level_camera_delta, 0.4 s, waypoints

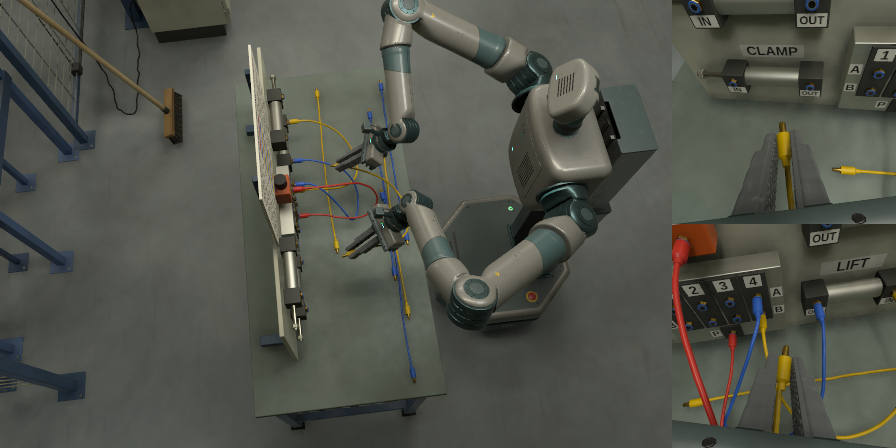R -48 1655 875, -71 70 -3, 13 17 98, 15. L -15 1654 588, -67 70 -25, -36 0 93, 14. Base. Camera 2715, -4 93 38, 100 4 0

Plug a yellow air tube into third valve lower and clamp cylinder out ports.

R444533434496474503485 L436526507500527500486
